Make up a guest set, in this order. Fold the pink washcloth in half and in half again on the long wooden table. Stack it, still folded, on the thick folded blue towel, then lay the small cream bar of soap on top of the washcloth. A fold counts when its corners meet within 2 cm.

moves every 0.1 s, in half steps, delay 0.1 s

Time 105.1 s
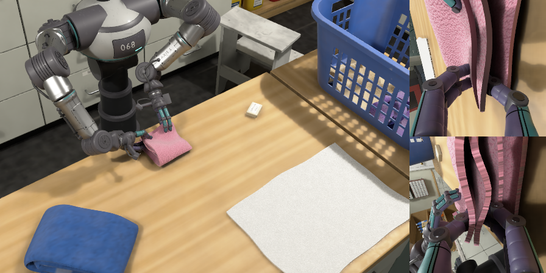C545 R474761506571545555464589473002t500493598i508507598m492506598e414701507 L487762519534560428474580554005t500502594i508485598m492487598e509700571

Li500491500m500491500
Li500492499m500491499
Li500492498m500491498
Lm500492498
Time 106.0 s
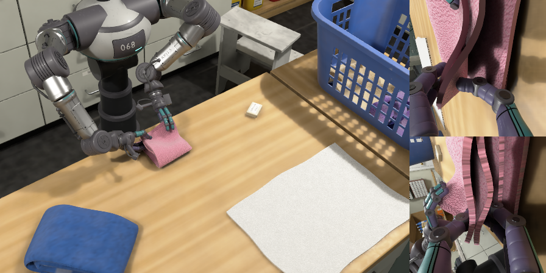C545 R474761506571545554464589473002t500494597i508507598m492506598e414701507 L487762519534561428474579555008t500487584i508467597m492467597e509700571

R496504496
R496504496
R496504498
hold
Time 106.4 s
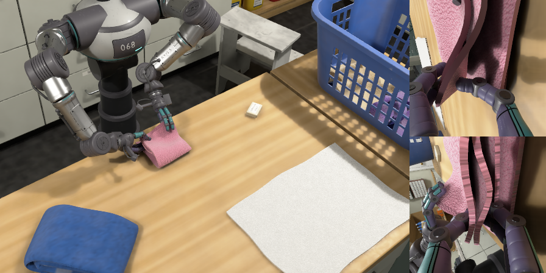C545 R473762506571545554464589473002t500494597i508507598m492506598e414701506 L487762519534561428474579555008t500487584i508467597m492467597e509700571

hold
R500500500
hold
Lt500511507i500516500m500516500
L500498502t500532512i500512500m500512500
L500496502t500533511i500506500m500506500
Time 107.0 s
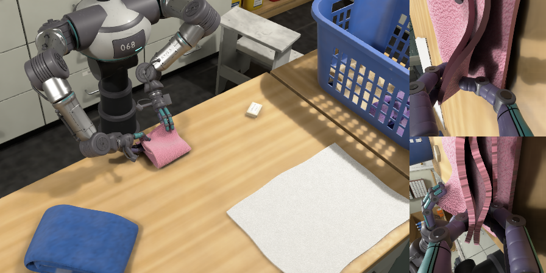C545 R473762506571545554464589473002t500494598i508507598m492506598e414702506 L487762519534561428474579555016t500505593i508478597m492478597e509700571

L500496500498500500500t500529505i500496500m500496500
L500496500t500523501i500491500m500491500
Lt500525498i500490500m500490500
L498500502t500525497
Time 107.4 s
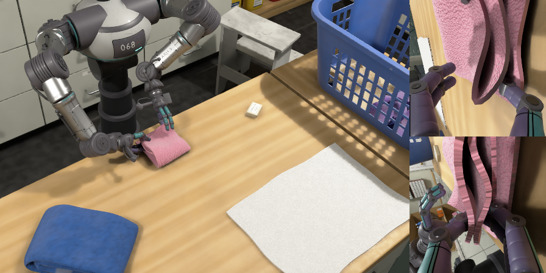C545 R473762506571545554464589473002t500494598i508507598m492506598e414702506 L487761519534560428474580554039t500521595i508471597m492471597e509700572

L498500502t500526497
L498500504t500526497
L496502519502500500500t500526497
L494502535t500526497
